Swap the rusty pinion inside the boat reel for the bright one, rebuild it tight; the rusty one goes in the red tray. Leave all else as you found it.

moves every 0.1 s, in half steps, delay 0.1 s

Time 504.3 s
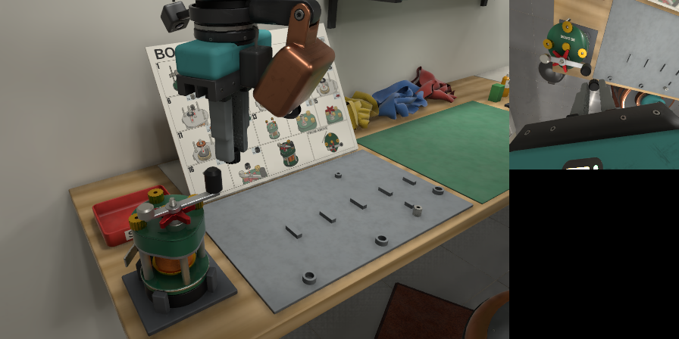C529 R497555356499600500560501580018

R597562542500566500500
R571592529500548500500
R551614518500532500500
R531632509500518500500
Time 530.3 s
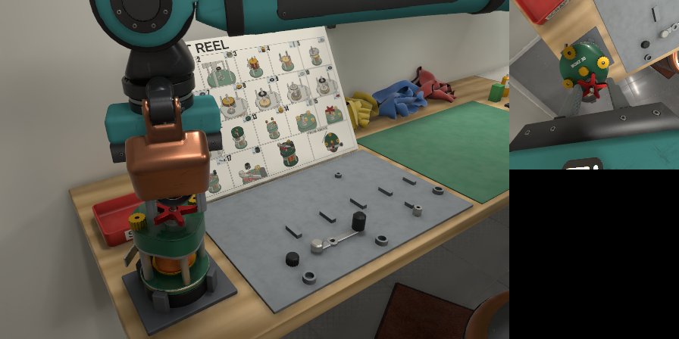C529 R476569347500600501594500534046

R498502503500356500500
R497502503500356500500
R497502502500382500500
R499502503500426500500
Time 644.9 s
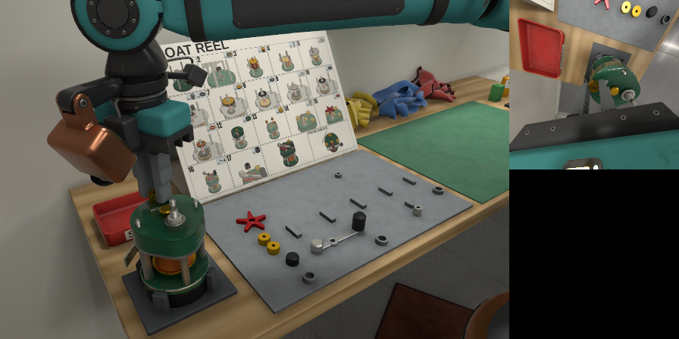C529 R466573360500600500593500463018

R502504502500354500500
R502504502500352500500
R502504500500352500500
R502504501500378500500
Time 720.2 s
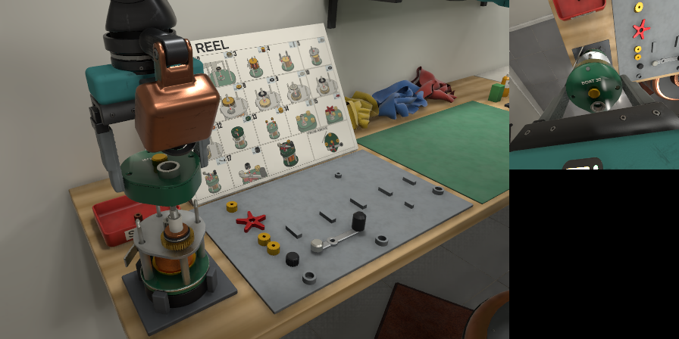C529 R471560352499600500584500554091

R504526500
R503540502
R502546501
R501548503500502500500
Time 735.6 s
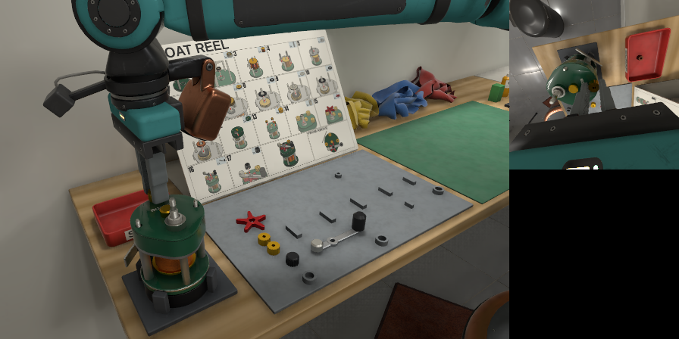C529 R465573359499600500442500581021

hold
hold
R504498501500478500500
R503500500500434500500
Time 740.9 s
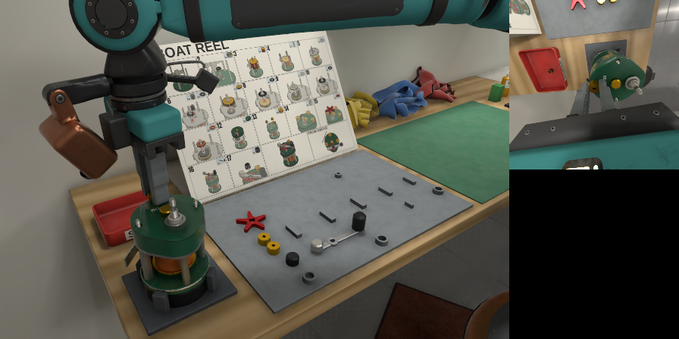C529 R466573360501600501557500418019

R502500501499642502500
R502500501500640500500
R502498502500640500500
R502498502500640500500
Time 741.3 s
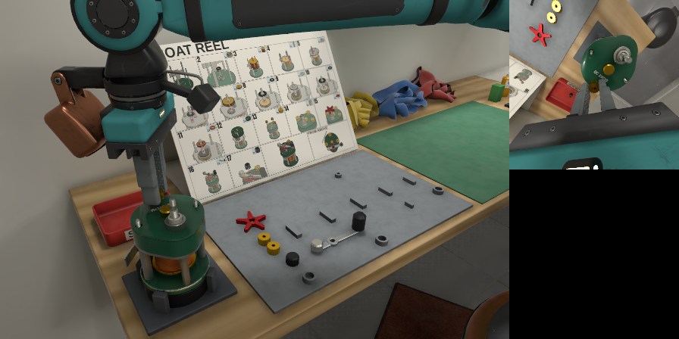C529 R466573359501600500480500402018

R501498502500642500500
R501498502500642500500
R501498502500640500500
R500498503500640500500
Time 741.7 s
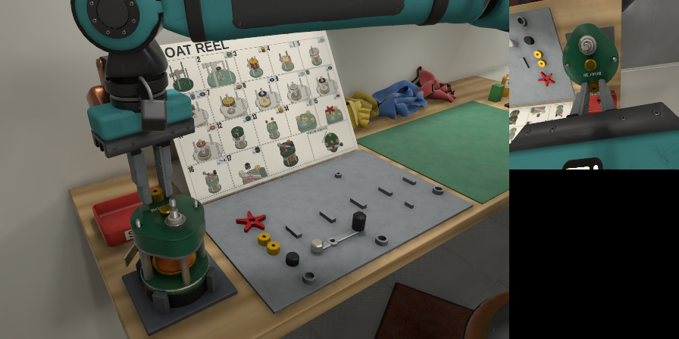C529 R466573359500600499416500446018

R501498503500640500500
R501498502500642500500
R502498502500642500500
R500498502500642500500
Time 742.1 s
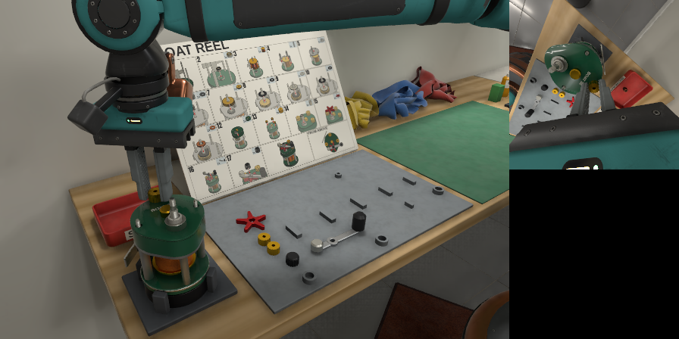C529 R465573359500600499403500523018

R501498502500634500500
R501498502500596500500
hold
R502498501500520500500
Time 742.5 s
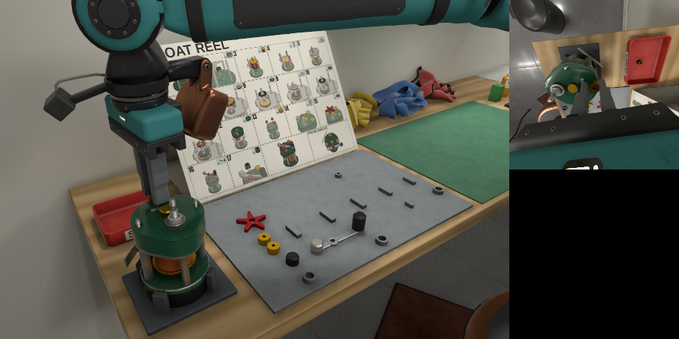C529 R465573359499600499440500580018

hold
hold
hold
R500498503500500500514
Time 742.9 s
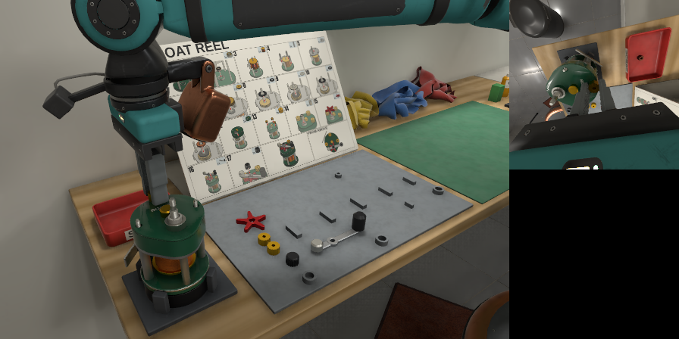C529 R465573359500600500443500582018

R500498503500498500507
hold
hold
R504500501500476500500
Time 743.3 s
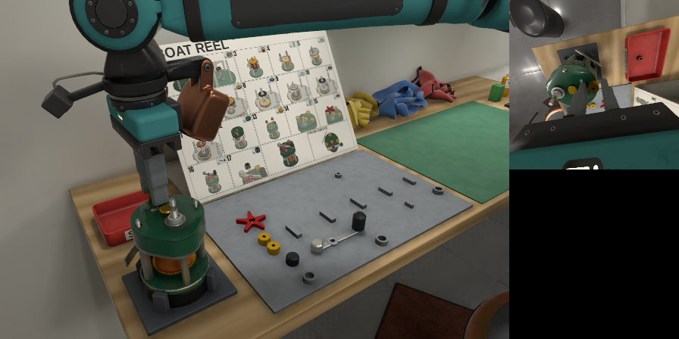C529 R465573360500600500442500582025

R504502501500434500500
R503502502500394500500
R501502501500372500500
R501500502500362500500
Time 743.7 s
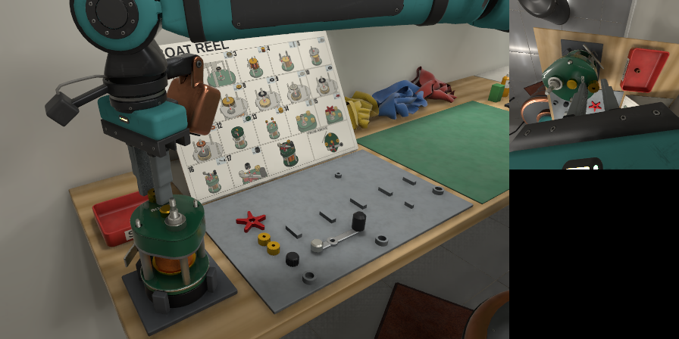C529 R465573359500600500416500554025

R503500501500360500500
R504498501501360502500
R504498500500360502500
R504498500500360502500
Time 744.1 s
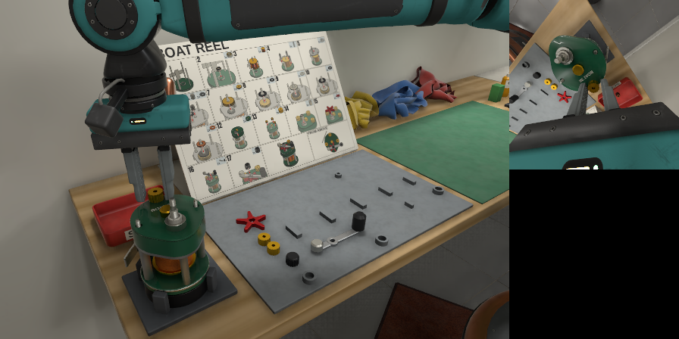C529 R466573359501600500402500479025

R504500501500358500500
R503502502500358500500
R504500501500358500500
R503500500500360500500
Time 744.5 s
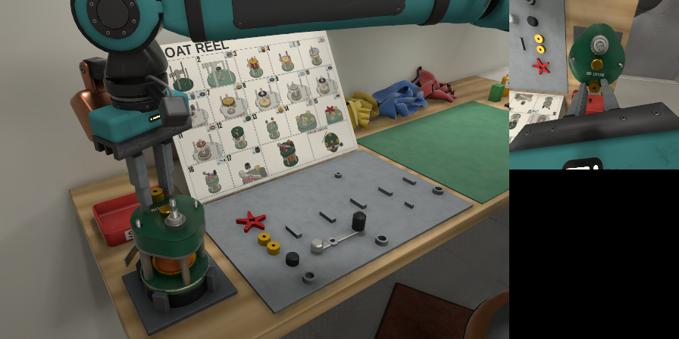C529 R466573359501600500448501415025

R503500501500360500500
R502500501500360500500
R502500502498360500500
R502500500498360500500
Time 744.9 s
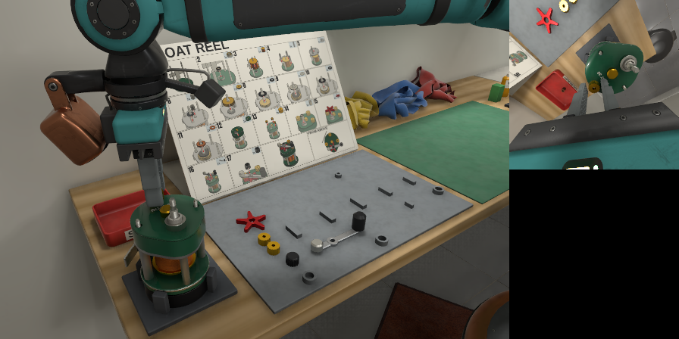C529 R466573360500600501524501403025

R502500501500358500500
R502500501500358500500
R501500501500358500500
R504500502500360500500
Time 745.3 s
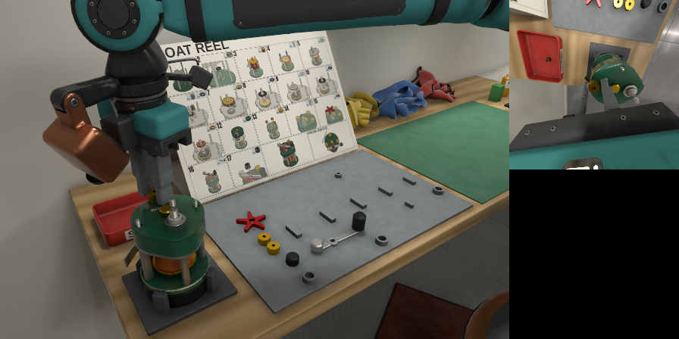C529 R466573360500600501591501459025

R503500501500360500500
R502500502500360500500
R502500500500360500500
R502502500500360500500
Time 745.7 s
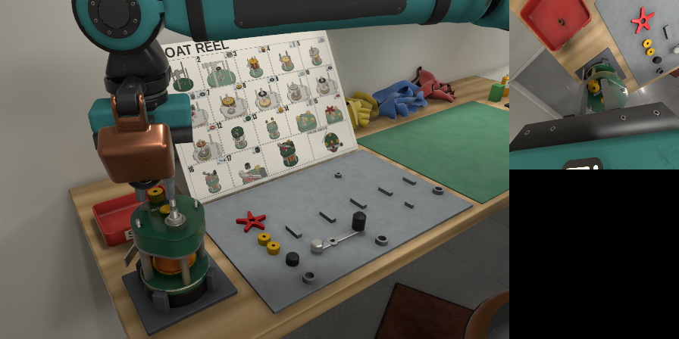C529 R466573360499600501596501527025

R502500501500360500500
R502500501500382500500
R501500501501424499500
hold
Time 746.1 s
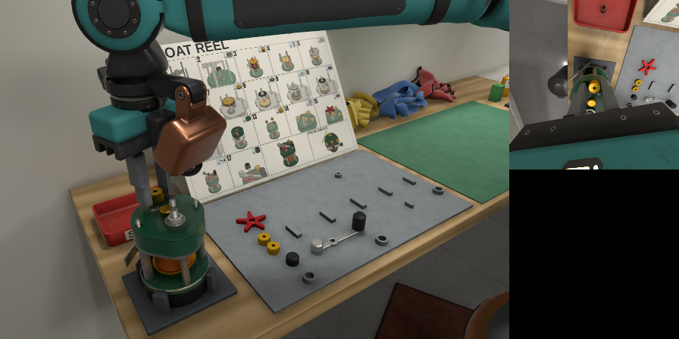C529 R465573360499600500553501585025

hold
hold
hold
R503500501498500501489
hold
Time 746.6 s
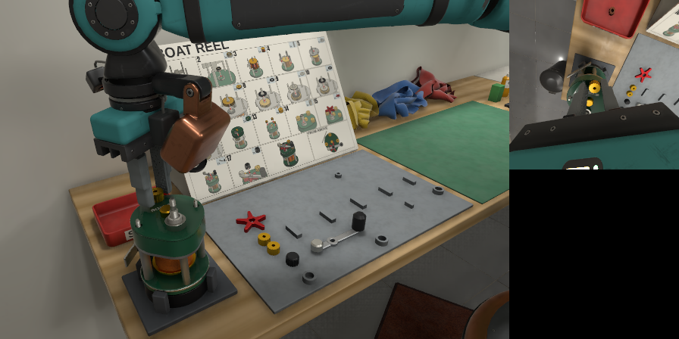C529 R465573360500600500545500589025

hold
hold
R503500501500508500495
R503500501500546500500
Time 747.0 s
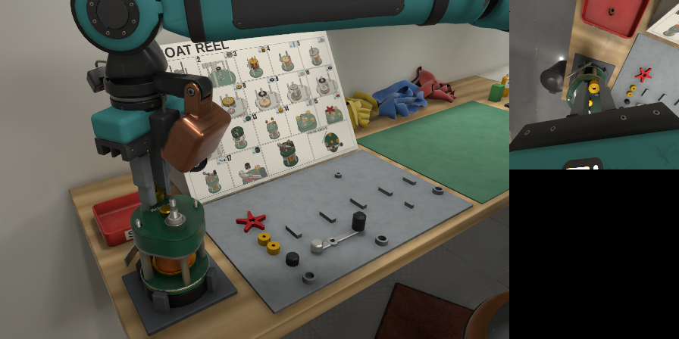C529 R465573360499600500545500589019

R503500501500588500500
R502500499500620500500
R502500499500634500500
R501500498500638500500
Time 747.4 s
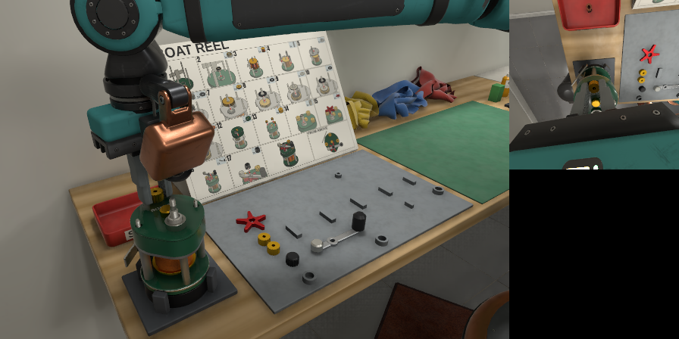C529 R466573360500600500581500559019

R503500499499640502500
R503498499499642502500
R502498500500642502500
R502498500500642502500
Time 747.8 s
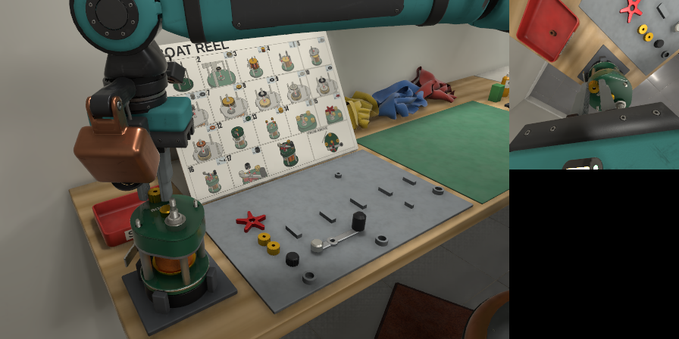C529 R466573360500600501599500483019

R502498501501640502500
R503498501499640503500
R503498500498640501500
R502498501499640502500
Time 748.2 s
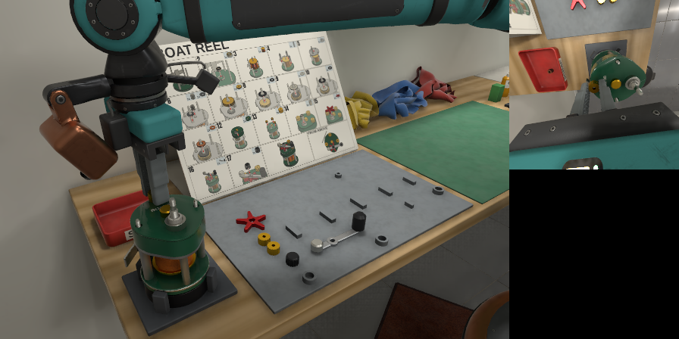C529 R466573360501600501557500418019

R502498501500642500500
R502498501500642500500
R502498500500642500500
R502498500500640500500
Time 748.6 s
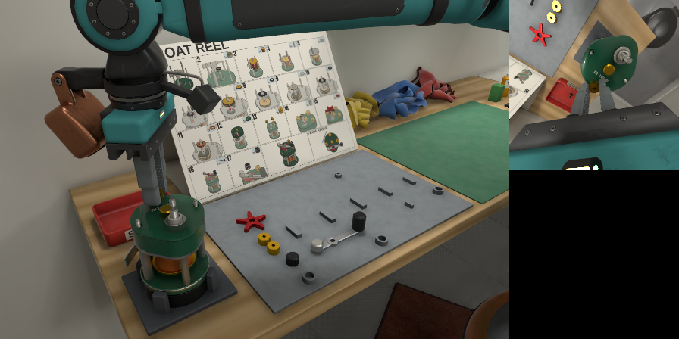C529 R466573359501600500470500404019

R502498499500640500500
R502498499500640500500
R502498499500640500500
R503498500500642500500
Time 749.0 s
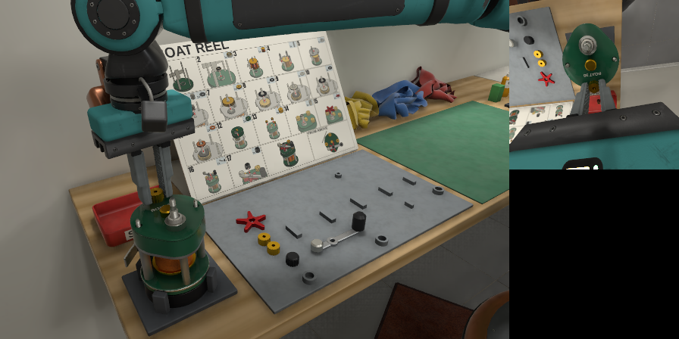C529 R466573359500600499416500446019

R503498499500642500500
R502498501500642500500
R502498500500640500500
R502498500500640500500
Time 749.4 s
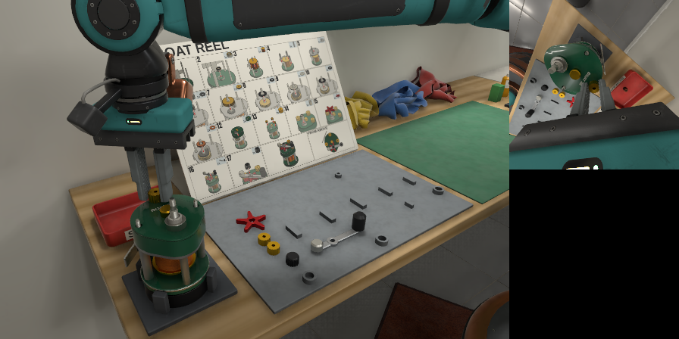C529 R465573359500600499403500523019

R503498501500632500500
R503498501500596500500
R503498500500554500500
hold
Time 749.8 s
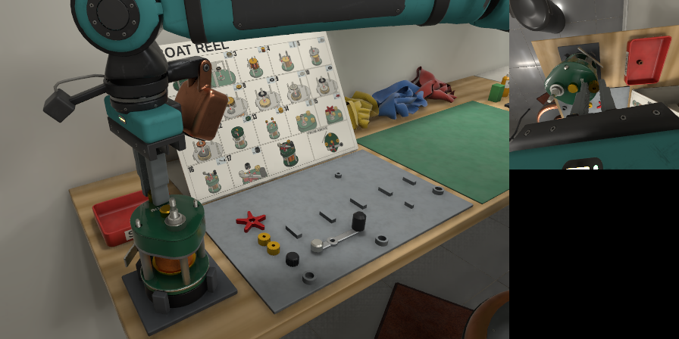C529 R465573359500600500438500578019

hold
hold
hold
R502498501500500500515
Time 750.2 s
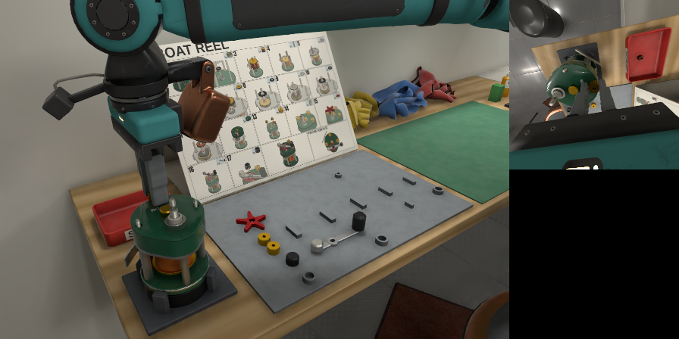C529 R465573359500600500443500582019

R502498501500500500507
hold
hold
hold
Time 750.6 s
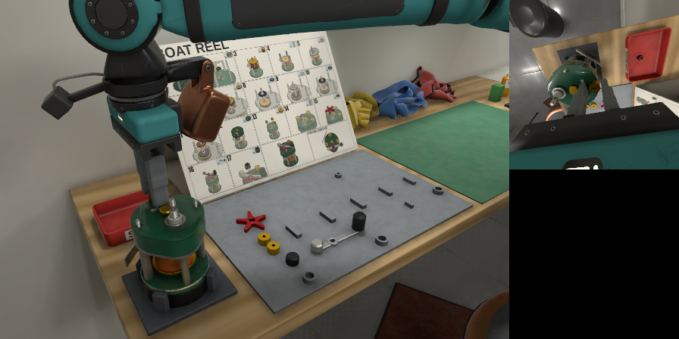C529 R465573359500600500443500582026

hold
R504500501499476502500
R504500501499432502500
R504500501500394500500
R503502503500370500500
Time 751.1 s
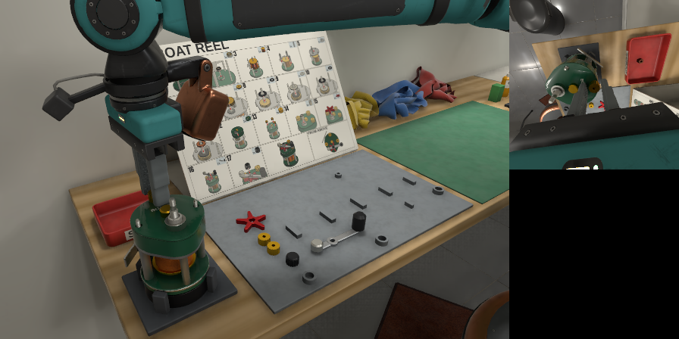C529 R465573359499600499427500569026

R501502502500362500500
R503502501500360500500
R504500501500360500500
R504500500500360500500
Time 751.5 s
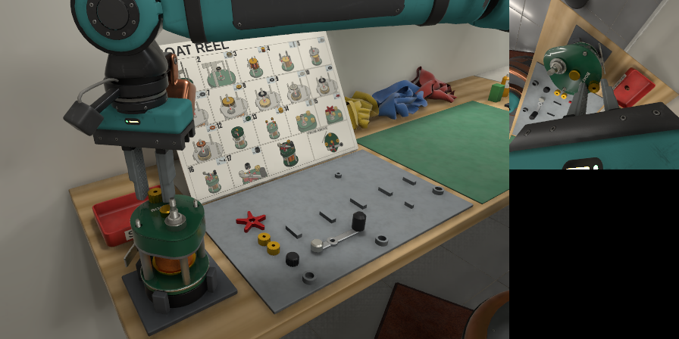C529 R466573359500600499400500508026

R502500502500358500500
R501500503499358502500
R501500503499360502500
R502500501499360502500
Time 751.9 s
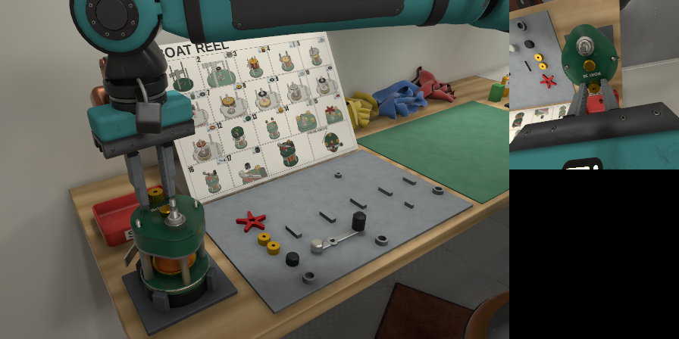C529 R466573359501600500425501434026

R503500500500360500500
R503500501500358500500
R502500501500358500500
R502500502500360500500
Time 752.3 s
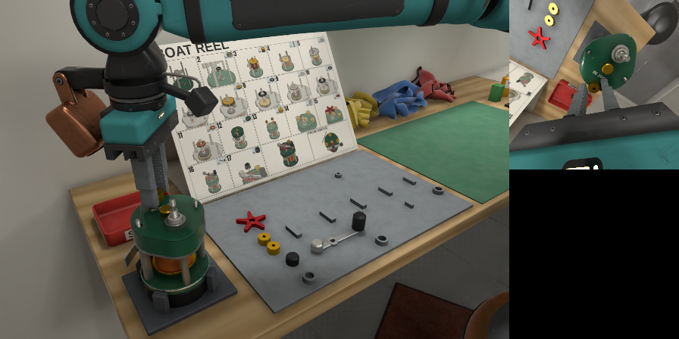C529 R466573359501600500495500400026

R504500503500360500500
R504500501500360500500
R503498502500360500500
R501498501500360500500
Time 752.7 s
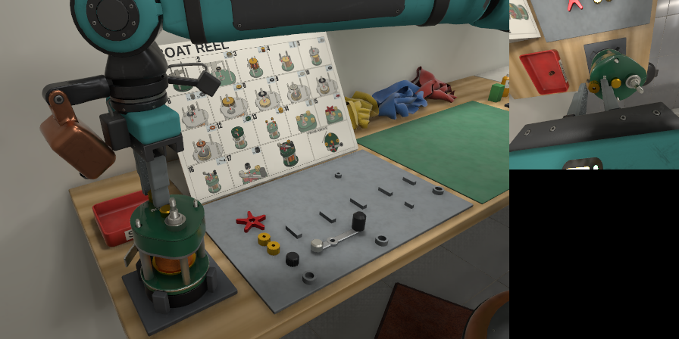C529 R466573360500600501575501434026

R501500502499358498500
R503500501499358498500
R502500501500358500500
R502498500500360500500
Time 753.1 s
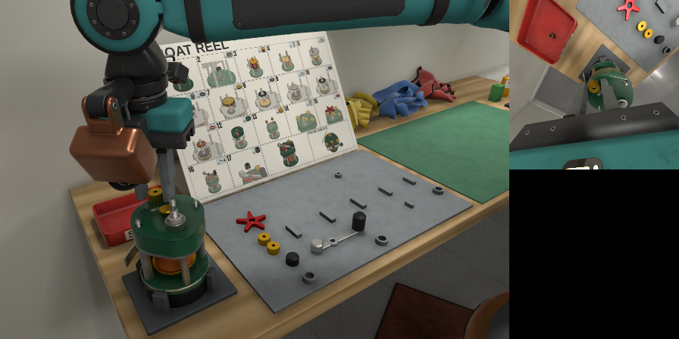C529 R466573360500600501600500508026

R502500500500360500500
R502502501500360500500
R502502501500384500500
R501500501500426500500
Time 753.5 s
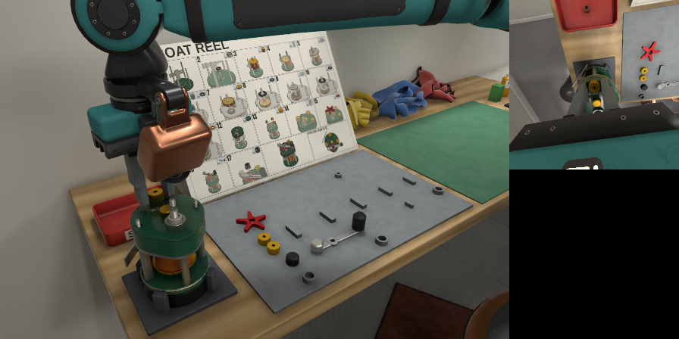C529 R465573360499600500571500570026

hold
hold
hold
hold
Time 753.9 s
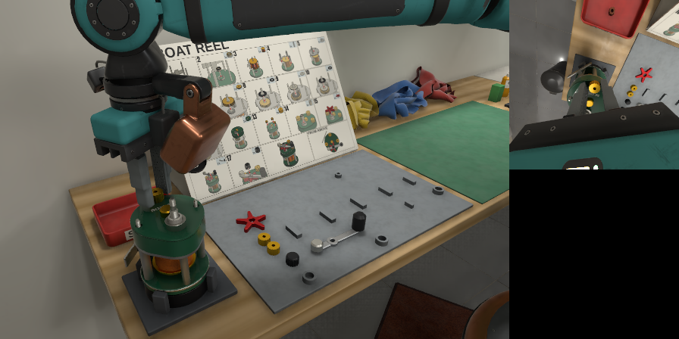C529 R465573360499600500545500589026

R503500501500500500489
hold
R503500501
hold
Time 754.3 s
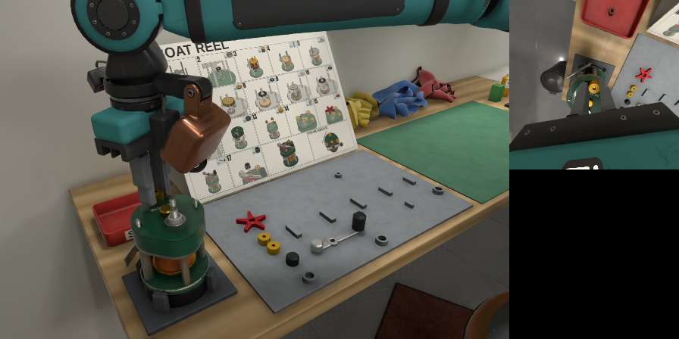C529 R465573360499600500545500589019

R503500501500506500500
R503500501500544500495
R503500501500588500500
R503500501500620500500
R503500500498634501500
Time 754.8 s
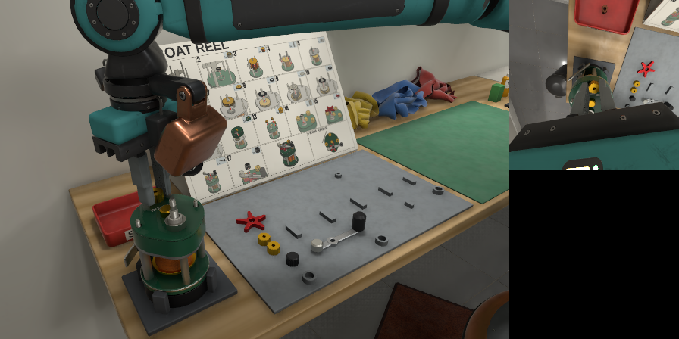C529 R465573360499600501562500579019

R503500500499638502500
R502498501499640502500
R502498501499642502500
R502498500500642502500
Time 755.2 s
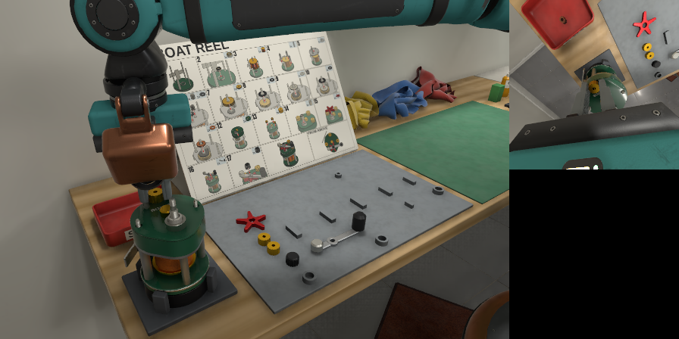C529 R466573360500600501600500503019

R502498500500640502500
R502500499499640502500
R503500501499640503500
R503498500498642501500
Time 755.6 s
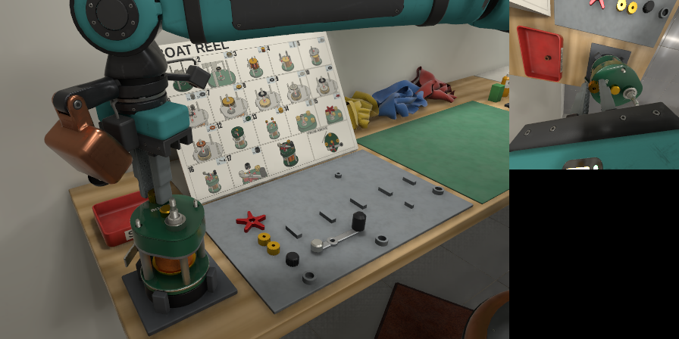C529 R466573360501600501579500438019

R502498501500642500500
R502498501500642500500
R502498501500640500500
R500498500500640502500
